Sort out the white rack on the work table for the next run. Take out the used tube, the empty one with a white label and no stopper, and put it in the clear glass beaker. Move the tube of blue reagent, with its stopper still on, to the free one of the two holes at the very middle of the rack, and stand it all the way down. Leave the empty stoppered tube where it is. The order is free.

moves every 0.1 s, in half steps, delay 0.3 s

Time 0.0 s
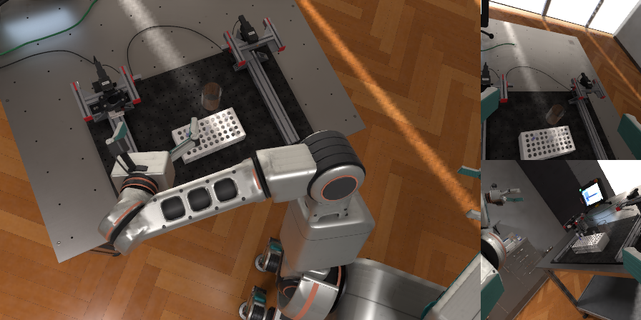C573 R687735295404507527528539588144e751790218 L479689317509550586598478502144e553641283

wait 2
L498502499
L497504497498498499500
L493506496496496499500
L491510495494494498500
L488512492493492496500
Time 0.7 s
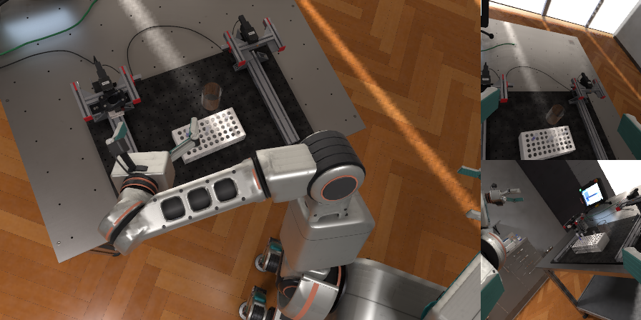C573 R687735295404507527528539588144e751790218 L479690317509550586597478503144e553641283

L485514490493490496500
L483516486491486495500e495520530
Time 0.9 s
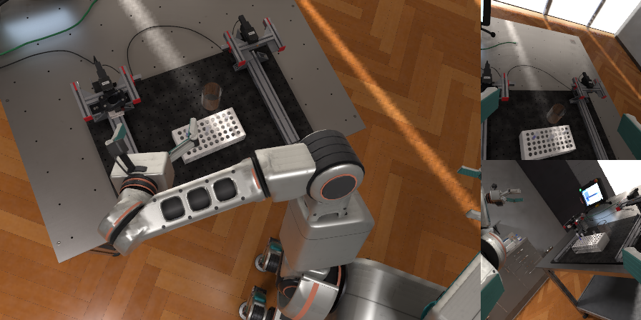C573 R687735295404507527528539588144e751790218 L478690316508551586597477504144e553642284

L480520483490484497500e494524537
L479522482488482495500e493528542
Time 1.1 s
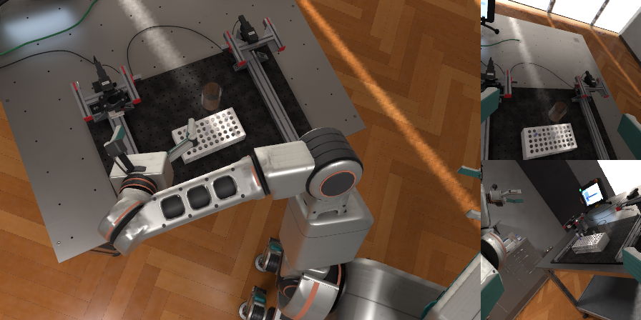C573 R687735295404507527528539588144e751790218 L477692315506553584597476509144e552643286

L474522481485482495500e492528540
L473522477484480494500e490530542
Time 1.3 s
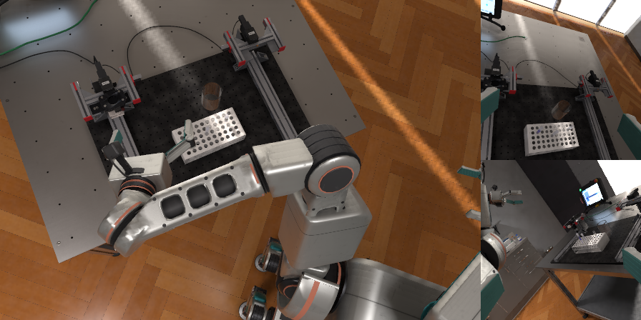C573 R687735295404507527528539588144e751790218 L476693314503555583596475513144e552645289

L471522472483478496500e489534543
L471522470483474496500e489538546
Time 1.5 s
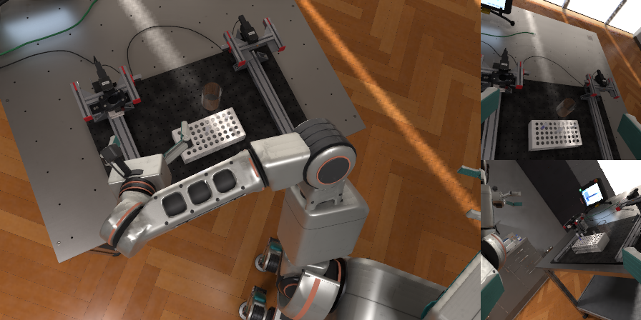C573 R687735295404507527528539588144e751790218 L474695313500558581595474519144e551647292

L471520467483472496500e488544548
L469518463481470497500e487548549
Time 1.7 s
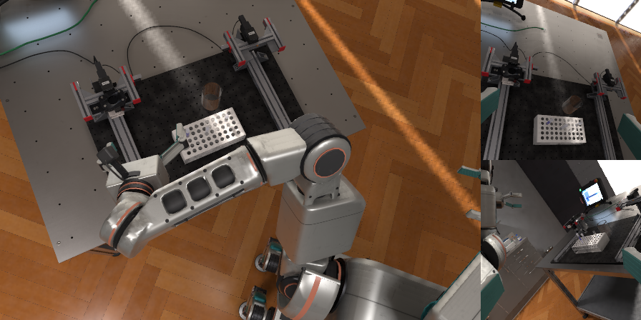C573 R687735295404507527528539588144e751790218 L471697310496563578593474526144e550650296

L469514460481468497500e485554551
L470512456480466499500e483558551
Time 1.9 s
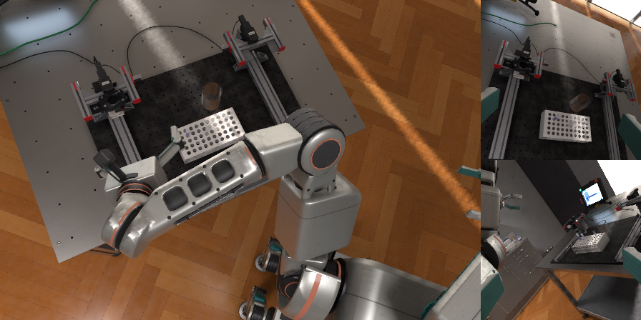C573 R687735295404507527528539588144e751790218 L469699307490567574590474535144e549653300

L469506453480464502500e481562552
L471502451479462503500e480566551
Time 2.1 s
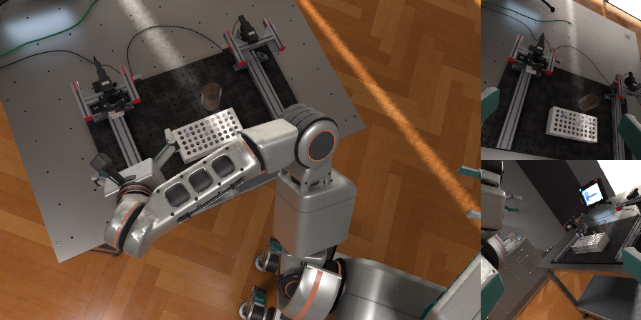C573 R687735295404507527528539588144e751790218 L466700304484571569586476545144e548657304

L471496448479460506500e478572550
L473490448479458509500e477576546
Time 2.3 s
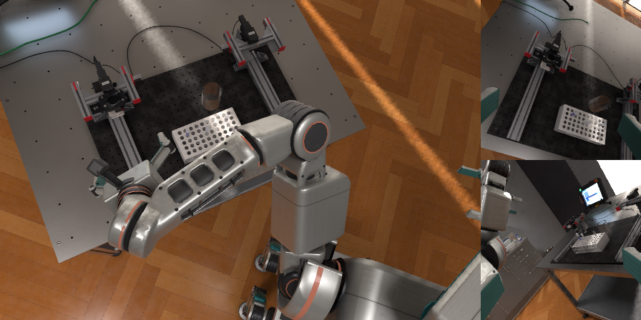C573 R687735295404507527528539588144e751790218 L463701300477575563581479555144e546663308

L476482451480458511500e474580543
L479474451478456513500e472582539
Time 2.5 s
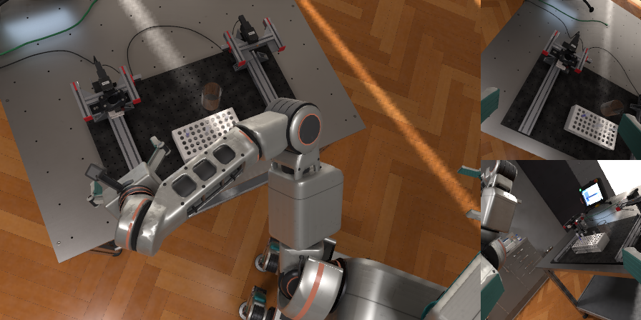C573 R687735295404507527528539588144e751790218 L461700296469578554574483565144e544668313

L482466453479456516500e469588536
L488458456480456520500e466590531
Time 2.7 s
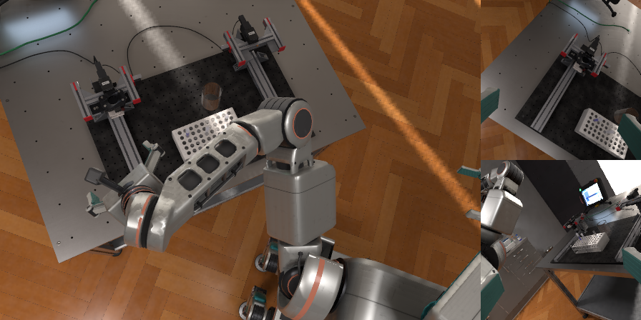C573 R687735295404507527528539588144e751790218 L459699291460580545565490575144e542675316

L494452461482456524500e467592527
L502444467482456527500e463594521
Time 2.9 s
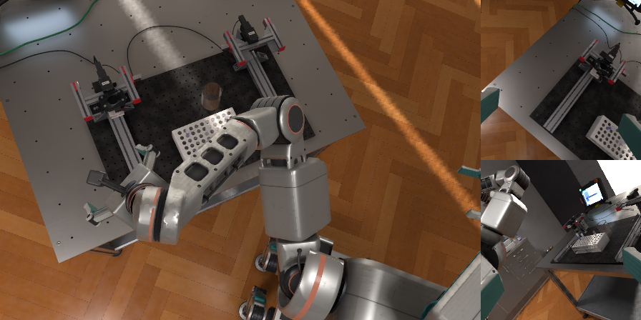C573 R687735295404507527528539588144e751790218 L457697287452581534555498584144e540683320

L507438474482456530500e459596515
L513432485481458534500e457594508
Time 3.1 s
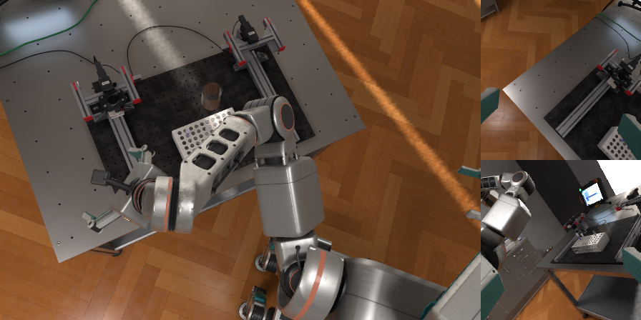C573 R687735295404507527528539588144e751790218 L457691282440578519540508591144e537690322

L518430494483462538500e452596501
L527428505482464543500
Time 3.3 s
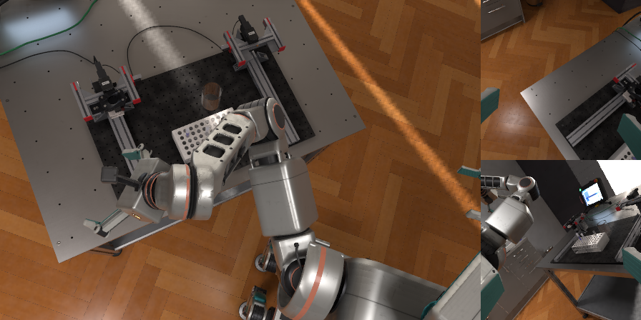C573 R687735295404507527528539588144e751790218 L457686280432573507526516595144e533699324

L534428516482466545500
L543428529482470548500e452588482
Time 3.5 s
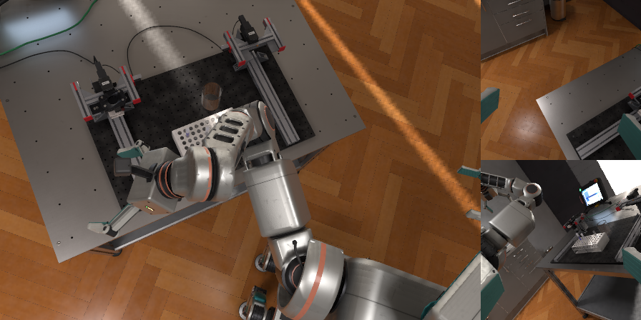C573 R687735295404507527528539588144e751790218 L459680280424565494513523596144e530707324

L549432542483474551500e444586473
L557436554483478554500
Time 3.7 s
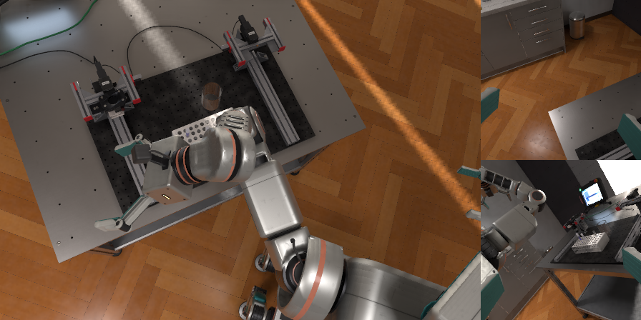C573 R687735295404507527528539588144e751790218 L462673281417553483499530595144e526715323

L562446566483480557500
L569454580482486558500e444570457
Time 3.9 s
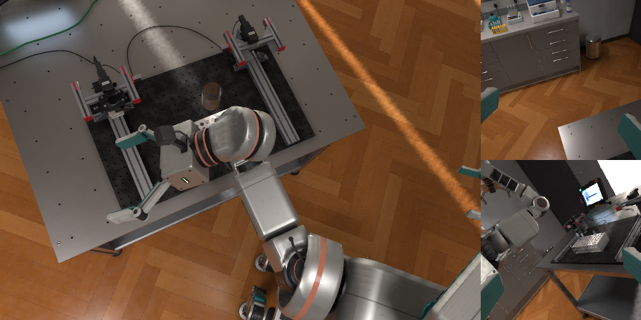C573 R687735295404507527528539588144e751790218 L465669284413542476490533594144e521723321

L574466592482492561500e438564449
L578470609488502569500e432548441
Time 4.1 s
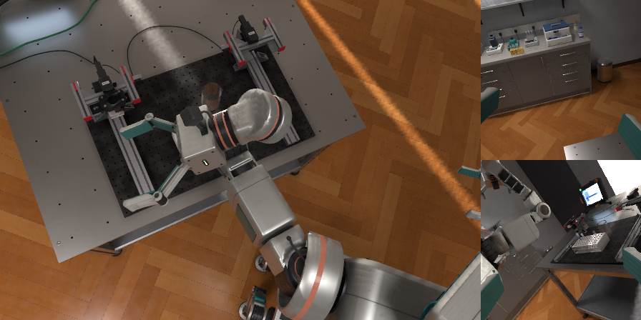C573 R687735295404507527528539588144e751790218 L471663289409526468478535591144e516730318

L573466618507520572500e433522443
L560458612526540567500e436490448
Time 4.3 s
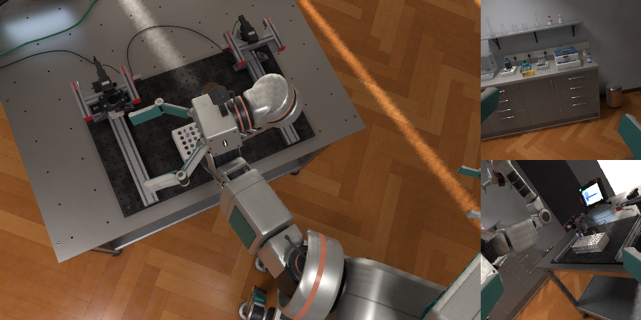C573 R687735295404507527528539588144e751790218 L477660297407507464468535588144e511736314

L543454595541556554500e444464457
L530454579547564538500e452450464
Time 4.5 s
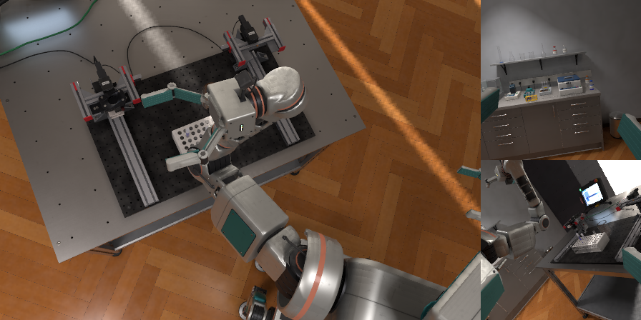C573 R687735295404507527528539588144e751790218 L484657307407486466463529588144e505739309

L524460571548566528500e453448462
L521468568545566518500e454450461
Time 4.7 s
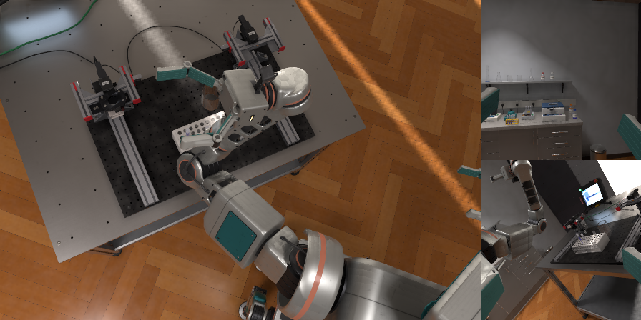C573 R687735295404507527528539588144e751790218 L488654316407471478473513595144e500736305

L519480564542566512500e456454457
L518492562539566504500e458454454
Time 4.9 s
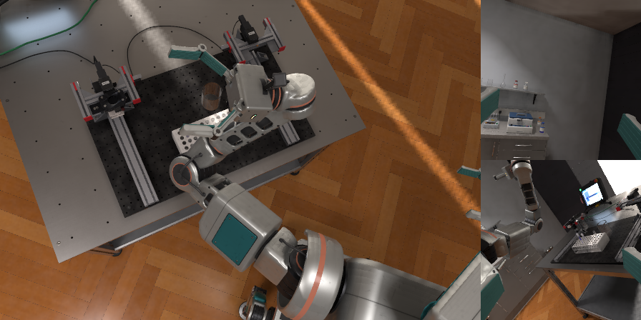C573 R687735295404507527528539588144e751790218 L491649324407463495496494600144e497732302

L516506561535562496500e459454452
L511522557530560489500
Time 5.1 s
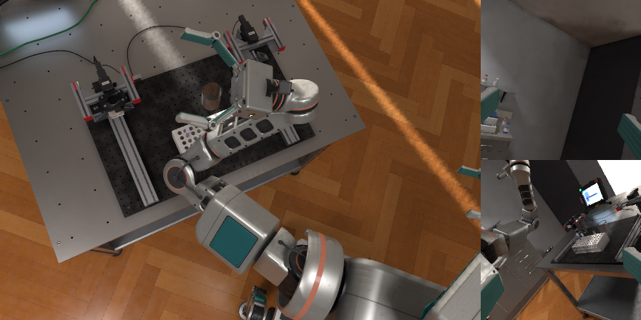C573 R687735295404507527527539588144e751790218 L492648328408461504511485598144e493728299

L507536553528556482500
L502552549525552477500
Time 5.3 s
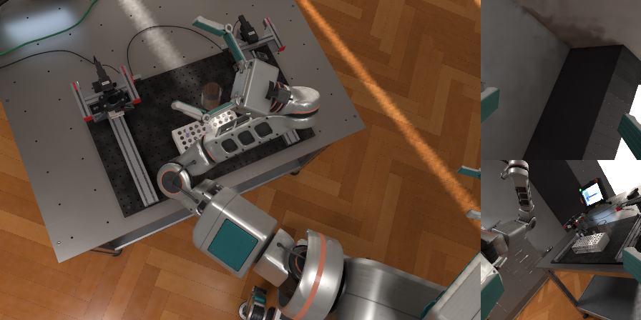C573 R687735295404507527528539588144e751790218 L493648334410459517529474592144e490725295

Re502500501 L499566547520546470500e466476444
L493582542517542465500
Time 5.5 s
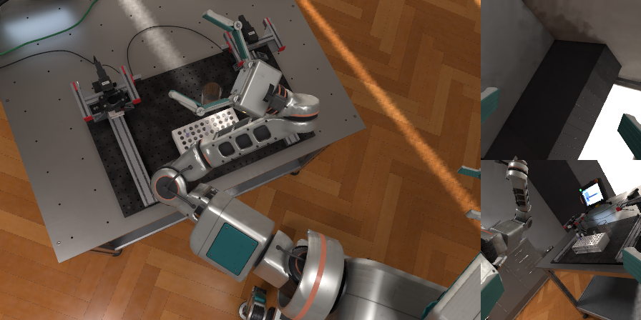C573 R687735295404507527527539588144e751790217 L494651339413461528543465584144e486721290

L487596534514536459500
L485610527512530455500
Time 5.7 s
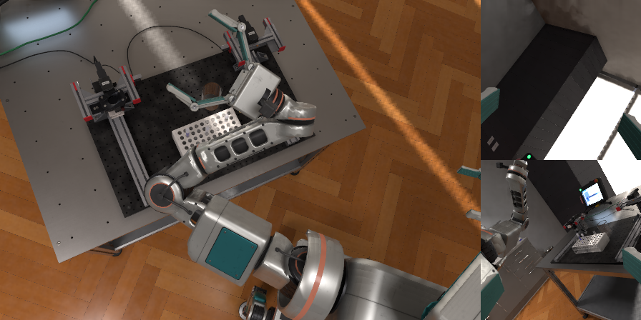C573 R687735295404507527527539588144e751790217 L494658344415466540552454572144e483720286

Re502500501 L482622518510524451500e474496444
L478630510509518447500
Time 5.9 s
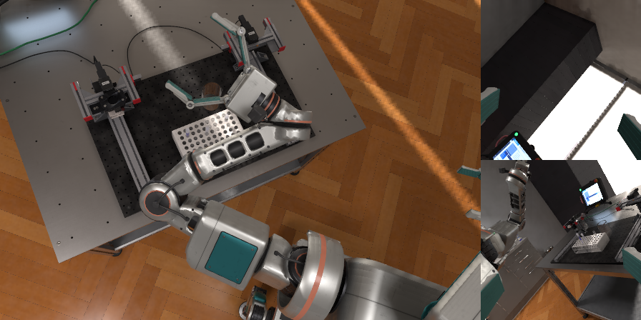C573 R687735295404507527527539588144e751790218 L493666347416474548554445564144e481718280

L474642499507512443500
L471656488507506437500
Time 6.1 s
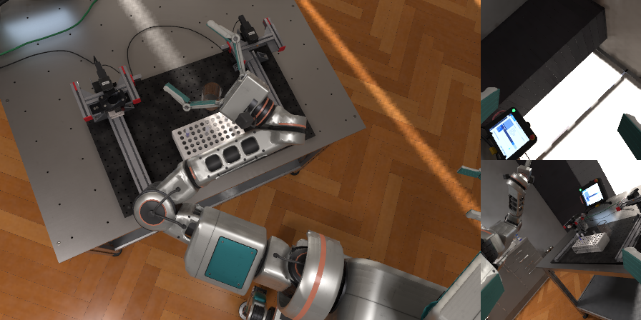C573 R687735295404507527528539588144e751790218 L492674348417481552551438560144e478717275

L477654478505500439500e482514447
L484660473501496438500
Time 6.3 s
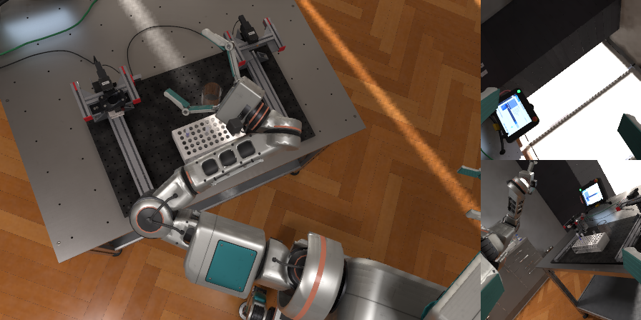C573 R687735295404507527527539588144e752790218 L490689348417496556540427555144e476717270

L502672476492494438500
L528680492479496448500
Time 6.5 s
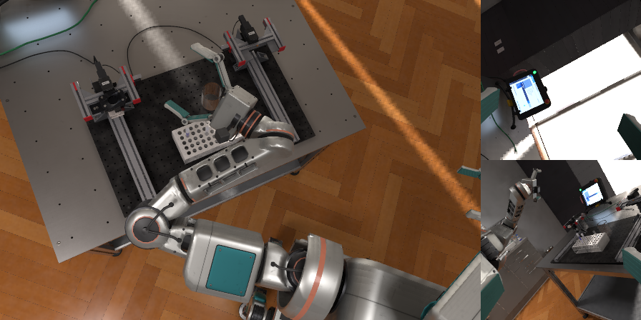C573 R687735295404507527528539588144e752790218 L488702346418510556527420553144e475718265

L560672520462504465500
L580644545452514485500
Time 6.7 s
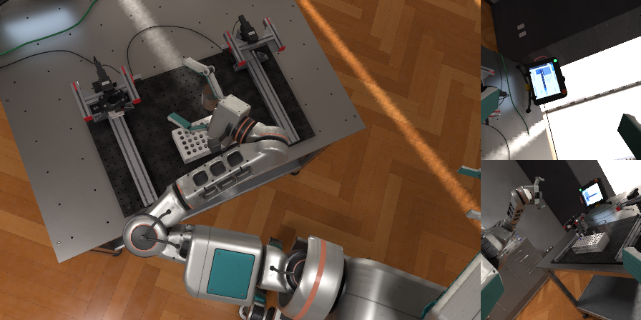C573 R687735295404507527528539588144e752790218 L488717344420526555511417555144e474720261

L587616556450522500500
L585594552454526508500
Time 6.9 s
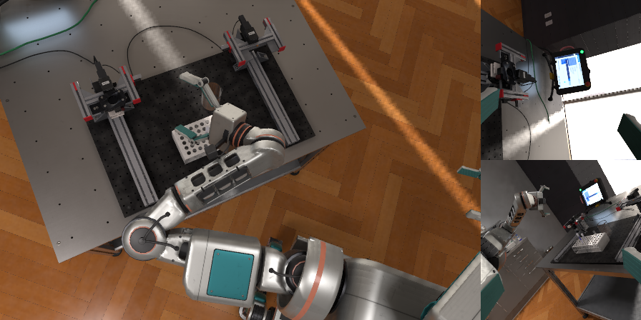C573 R687735294404507527528539588144e752790218 L491728345423536553505421561144e474721263

L581584543457526510500
L579578536460526513500
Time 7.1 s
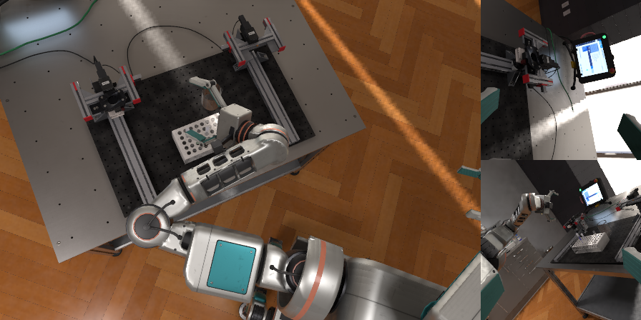C573 R687735295404507527528539588144e752790218 L499739350426545551508431572144e477720271

L575574530463524513500e541500578
L571570524464522514500e539496571
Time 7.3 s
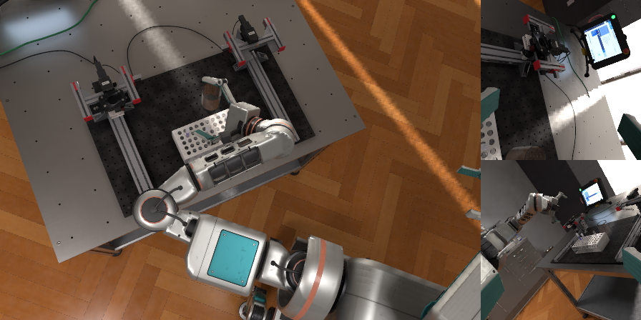C573 R687735295404507527528539588144e752790218 L507749355429550550518444581144e480720279

L565564519467520514500
L561562515468520512500
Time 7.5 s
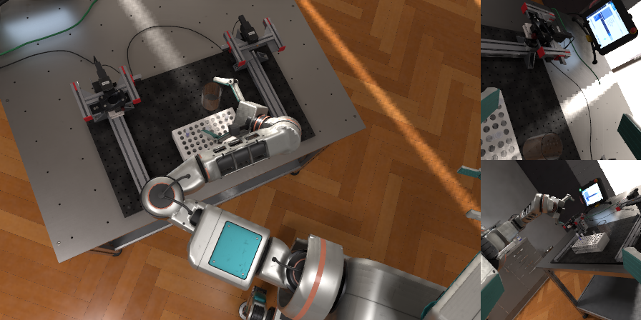C573 R687735295404507527528539588144e752790218 L512754357430552549524452584144e483721286

L555558510471518512500
L550554506472518511500
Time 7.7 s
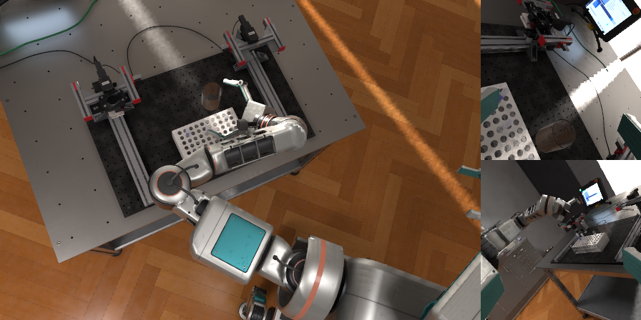C573 R687735295404507527528539588144e752790218 L519761360431554548532464588144e487720292

L547550503475516510500
L543546502478514510500e536504538
